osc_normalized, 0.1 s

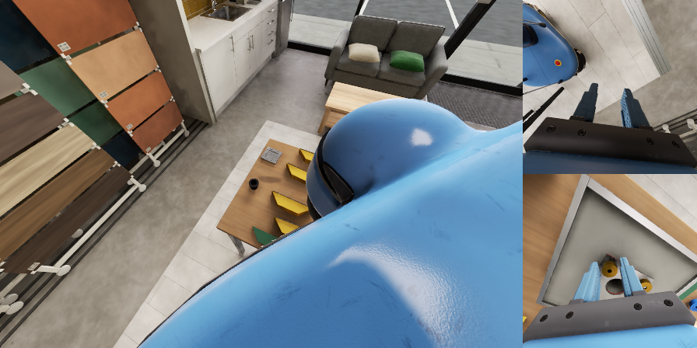R 86 -759 85, 0 0 -100, -42 -91 0, 34. L 90 532 31, 0 0 -100, 38 93 0, 40. Base. Camera 83 -46 854, 41 -36 -84, -66 -75 0

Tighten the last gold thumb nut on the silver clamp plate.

[-0.002, 0.002, -0.001, 0.000, 0.000, 0.328, 0.27, 0.000, 0.000, 0.000, 0.000, 0.000, 0.000, 0.15, 0.000, 0.000, 0.000]
